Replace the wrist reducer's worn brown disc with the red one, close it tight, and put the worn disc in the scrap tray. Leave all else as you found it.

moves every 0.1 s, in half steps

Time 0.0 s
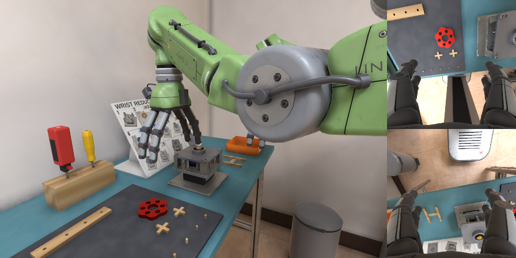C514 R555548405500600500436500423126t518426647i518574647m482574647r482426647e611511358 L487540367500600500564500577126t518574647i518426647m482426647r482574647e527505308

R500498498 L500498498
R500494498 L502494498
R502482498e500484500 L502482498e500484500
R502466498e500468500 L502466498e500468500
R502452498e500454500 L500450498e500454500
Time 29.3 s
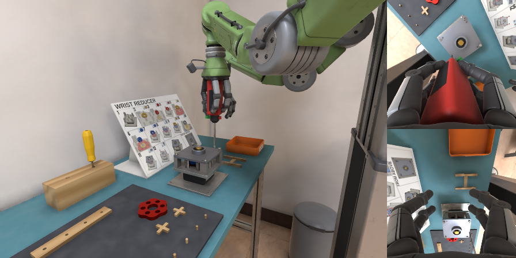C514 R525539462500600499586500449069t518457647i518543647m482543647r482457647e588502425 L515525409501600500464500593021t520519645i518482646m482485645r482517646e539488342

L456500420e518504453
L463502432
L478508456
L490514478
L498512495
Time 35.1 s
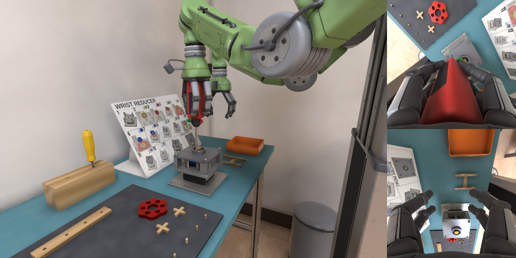C514 R526539462500600500586500449069t518457647i518543647m482543647r482457647e588502425 L502525401501600500464501593021t520519645i518482646m482485645r482517646e538490342

L422498545
L434500537
L460506522
L483510510
L497508501
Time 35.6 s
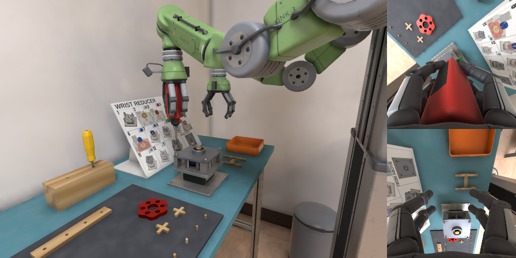C514 R525539462500600499586500449069t518457647i518543647m482543647r482457647e588502425 L485527410501600499464501593021t520519645i518482646m482485645r482517646e529490353

L501502498
hold
hold
hold
hold
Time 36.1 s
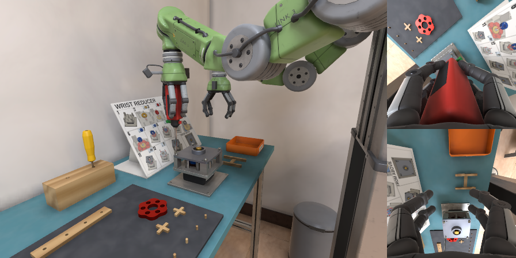C514 R525539462500600499586500449069t518457647i518543647m482543647r482457647e588502425 L485528410500600500464500593021t520519645i518482646m482485645r482517646e529491353

hold
hold
L503500497
L503502497
L502506496e502496496
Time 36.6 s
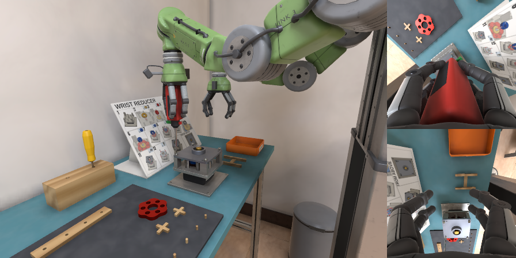C514 R525539462500600499586500449069t518457647i518543647m482543647r482457647e588502425 L485528410500600500464500593021t520519645i518482646m482485645r482517646e529491353

L501510498
L501518498
L503520499
L503520497
hold
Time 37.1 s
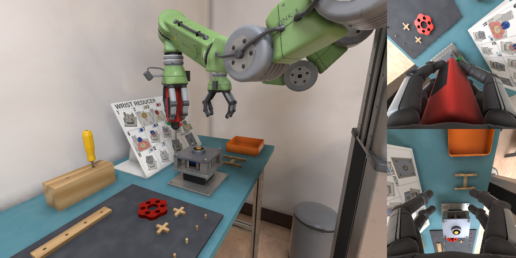C514 R526539462500600500586500449069t518457647i518543647m482543647r482457647e588502425 L485530410500600500464500593021t520519645i518482645m482485645r482517646e529491353

hold
hold
hold
hold
hold
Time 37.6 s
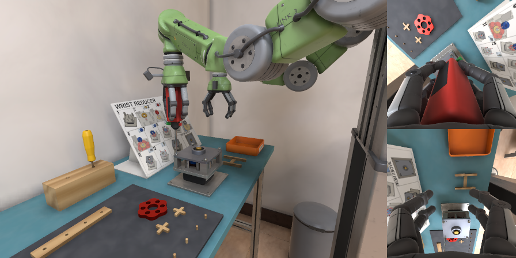C514 R526539462500600500586500449069t518457647i518543647m482543647r482457647e588502425 L485529411500600500464500593021t520519645i518482645m482485645r482517646e529491353

hold
hold
L500520496
hold
L502520496
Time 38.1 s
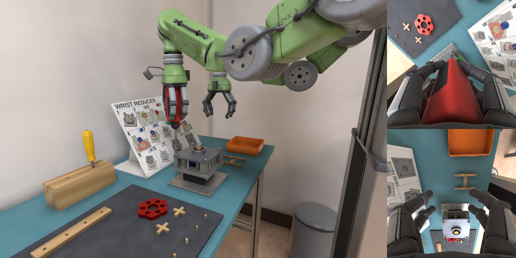C514 R526539462500600500586500449069t518457647i518543647m482543647r482457647e588502425 L485529411500600500464500593021t520519645i518482645m482485645r482517646e529491353

hold
hold
hold
hold
hold
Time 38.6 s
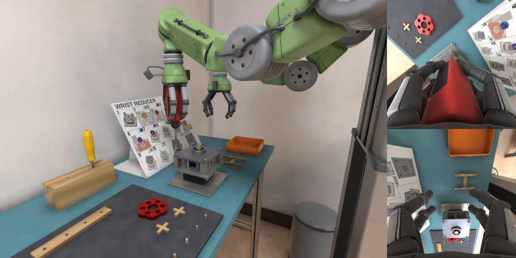C514 R526539462500600500586500449069t518457647i518543647m482543647r482457647e588502425 L485529411500600500464500593021t520519645i518481645m482485645r482517646e529491353

L500522496
L502522496
L502522496
hold
hold
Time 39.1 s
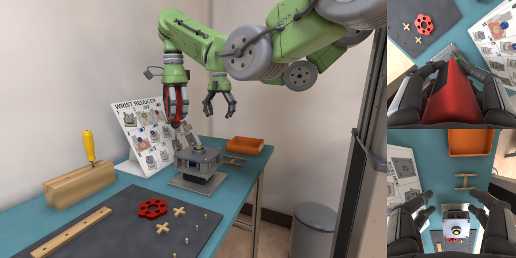C514 R526539462500600500586500449069t518457647i518543647m482543647r482457647e588502425 L485529411500600500464500593021t520519645i518481645m482485645r482517646e529491353

L502520496
hold
hold
hold
hold
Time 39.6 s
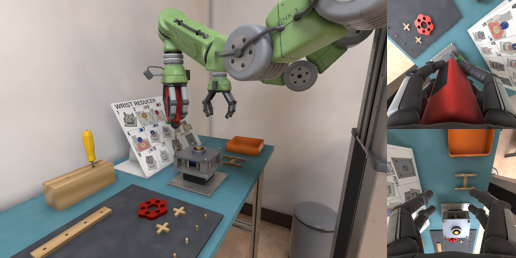C514 R526539462500600500586500449069t518457647i518543647m482543647r482457647e588502425 L485529411500600500464500593021t520519645i518481645m482485645r482517646e529491353

hold
hold
hold
hold
hold
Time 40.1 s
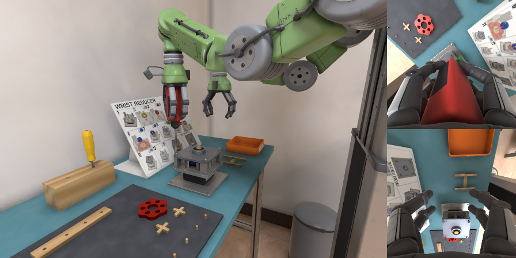C514 R526539462500600500586500449069t518457647i518543647m482543647r482457647e588502425 L485529411500600500464500593021t520519645i518481645m482485645r482517646e529491353

hold
hold
hold
hold
hold
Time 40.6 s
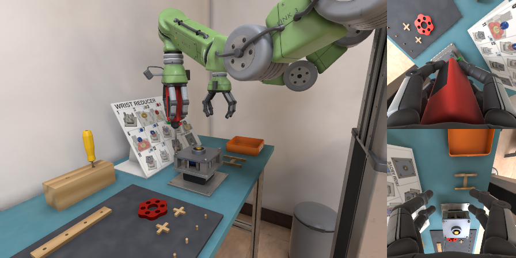C514 R526539462500600500586500449069t518457647i518543647m482543647r482457647e588502425 L485529411500600500464500593021t520519645i518481645m482485645r482517646e529491353

L502510496
R497502497t500503500i500497500m500497500r500503500 L501500498
R489504480500508500500t500509500i500492500m500492500r500508500 L498492499
R480508459500520500500t500503500i500495500m500495500r500505500e503504497 L496484498
R470514433500532500500t500515497i500478496m500478496r500522496e503504497 L497478497
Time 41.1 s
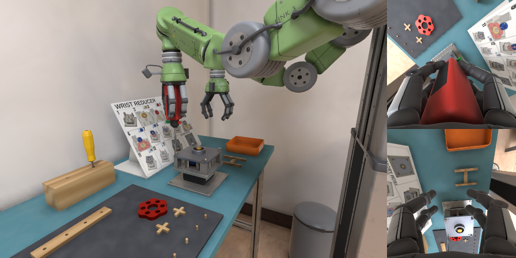C514 R522540457500600500581500441057t518463647i518536647m482537647r482463647e588503425 L484527411501600500464501593021t520519645i518482646m482485645r482517646e529489353

R463518413500540500500t500504500i500497500m500497500r500503500e501506498 L494476493
R459522402500544500500t500507499i500491499m500491499r500509499e494510499 L479484487
R457522401499546502500t500498501i500505501m500505501r500495501e484512502 L457490479500502500500
R454522402499546502500i500503501m500503501r500497501 L426492469500504500500
R455522405497546501500 L404490459500504500500
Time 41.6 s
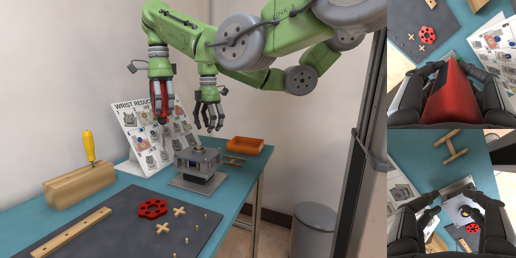C514 R511546432500600501552501414046t518469646i518531646m482531646r482469646e585505425 L473524405501600500466501594021t520519645i518482646m482485645r482517646e525486354

R459520411497546501500 L395490456500504500500
R464518420497542501500 L397492456499504502500
R475516437499530502500 L396496463501504503500
R484518456499518502500 L394504473501506503500
R491518475497510501500 L392510478501506503500
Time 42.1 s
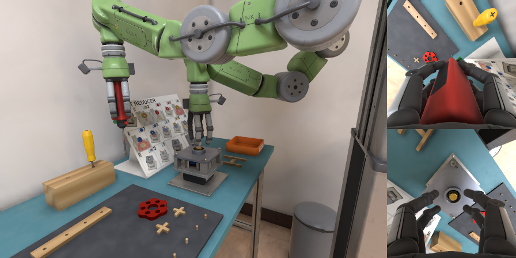C514 R504551416500600501527501404047t518469646i518532647m482532647r482468647e578510423 L447524397502600500469501595021t520519645i518482646m482485645r482517646e510482358

R496516490 L390512482501506503500
R500510496 L390512484
L391512484500504504500
L394512483500506504500
L402512485500508504500
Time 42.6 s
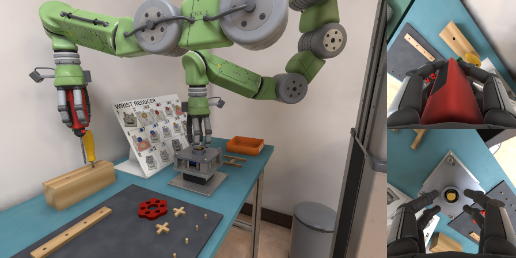C514 R503553415500600500525500403047t518469646i518532647m482532647r482468647e577511423 L416529392502600499474501597021t520519645i518482646m482485645r482517646e488478362

L422518489
L447526493
L473528497
L489520500501502503500
L502510501
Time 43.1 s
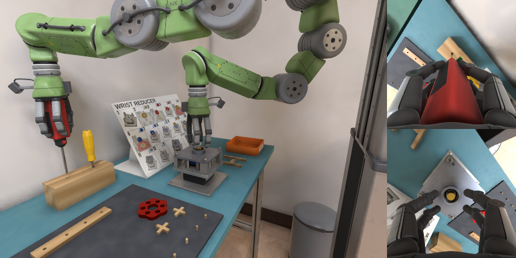C514 R503553415500600500525500403047t518469646i518532647m482532647r482468647e577511423 L405535390501600499476501597021t520519645i518482646m482485645r482517646e477474363

L504500502501500503500
hold
hold
hold
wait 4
R506500502 L506494502
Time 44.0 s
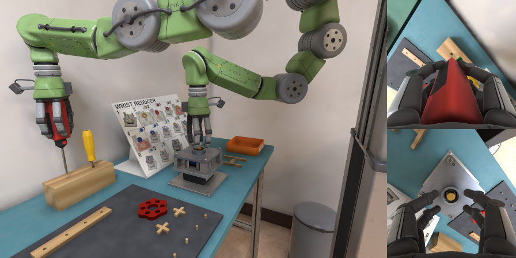C514 R503553415500600500525500403047t518469646i518532647m482532647r482468647e577511423 L405536390500600500476500597021t520519645i518482646m482485645r482517646e477475363

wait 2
R502498501
hold
R502500501
R504512502 L503506499
R504524500 L503516499
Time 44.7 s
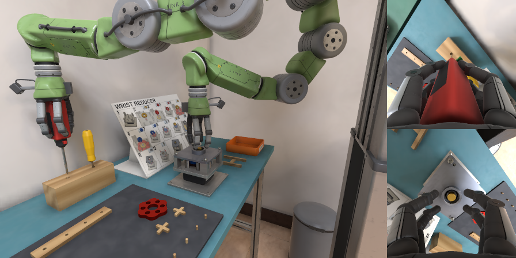C514 R503554415500600500525500403047t518469646i518532647m482532647r482468647e578512423 L405536391500600500476500597021t520519645i518482646m482485645r482517646e477475363

R503528499 L503524499
R503522499500498500500t500502500i500497500m500497500r500503500 L503526499
R502512501t500504500i500495500m500495500r500505500 L504538500
Rt500504500i500495500m500495500r500505500 L504548500
R502502501t500504500i500495500m500495500r500505500 L507568499
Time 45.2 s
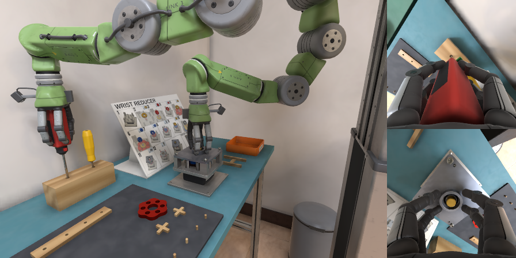C514 R504559415500600500526500403040t518472646i518528647m482528647r482472647e578513423 L404541391499600500476500597021t520519645i518481645m482484645r482517645e476477363

Rt500504500i500495500m500495500r500501500 L510584498
Rt500504501i500495500m500495500 L495538502
Rt500504501i500495500m500500499 L500518500t499478490i500536481m500534481r500466481
Rt500505499i500490497m500491498r500509498 L504504500t500492497i500513495m500513495r500487495
Rt500518492i500471488m500472489r500528489 Lt500501500i500500501m500499500r500500501
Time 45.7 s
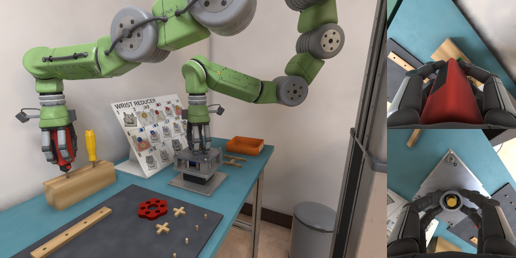C514 R503559415500600500526500403032t519476647i518524647m482524646r482475646e578513423 L405555390501600500476501597022t520519645i518481646m482484645r482517646e476480363

Rt500530485i500457476m500458478r500542478 Lt500501500i500499500r500501500
Rt500530485i500458476m500459477r500541478 Lt500501500i500499500m500499500r500501500
Rt499531483i500456472m500456473r500544474 Lt500501499i500499499m500499499r500501499
L504498500t499506500i500494500m500493500r500506500
Rt499530484 Lt499515501i500486500m500483501r500516500
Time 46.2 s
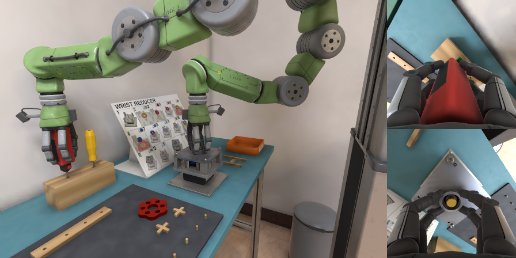C514 R503559415500600500526500403026t519479645i518521646m482521646r482478645e578514423 L405554390500600500476500597030t520523645i518477646m482480645r482521646e476481363

Rr500543475 Lt498516502i500485500m500483501r500518500
Lt499508501i500492500m500490501r500510500
Lt499500500i500498500m500497500r500502500
Lt500497500
Li500501500
hold
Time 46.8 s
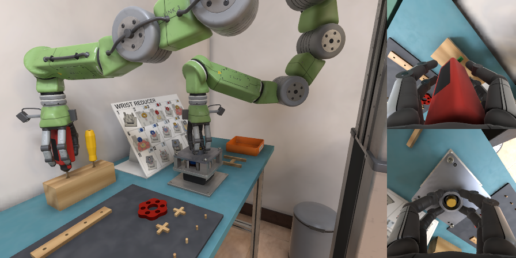C514 R503559415500600500526500404026t520479645i518521646m482521646r482478645e578514423 L405554390500600500476500597053t518535646i518465646m482466646r482535646e476481363

hold
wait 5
R504492502 L504472500
R504488502 L504444500
R504488502 L503412499
R504490502e496500500 L504392500t500503500i500497500m500497500r500503500e497454501
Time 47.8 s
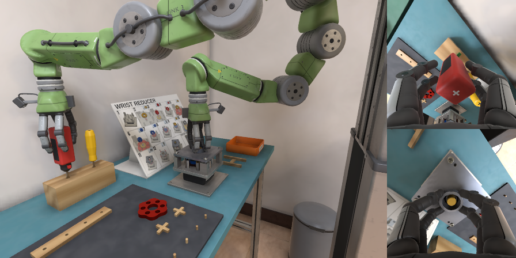C514 R503558415500600500526500403026t520479645i518521646m482521646r482478645e578513423 L405542390500600500476500597052t518534646i518466646m482466646r482534647e478479363

R503490499e496498500 L508378501t500509500i500492500m500491500r500508500e495464502
R503490499 L522388500501498498500t500513500i500487500m500487500r500513500
R503492499 L556430500501488498500
R502488501i501456473m501456474r501543475 L597472498499478497500
R502478501i501456473m501456474r501543475e496500500 L619500501499476497500t500502500e594522483
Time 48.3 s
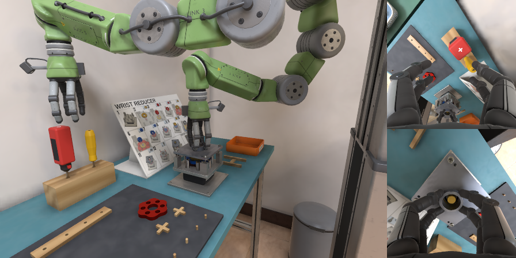C514 R503556415500600500526500403026t520479645i518521646m482521646r482478645e578513423 L418523390499600501467499594078t518547646i518453646m482453646r482547647e486478361

R504466502i501456473m501456474r501543475 L624508505498476499500
R510458507i501456473m501456474r501543475 L623518513497474497500
R521460518t498530484i501456472m501456473r501543474 L619526522497472497500
R538472538i501456473m501456474r501543475 L613530531499472497500
R556488558i501456473m502456474r502543475 L611534534499472497500
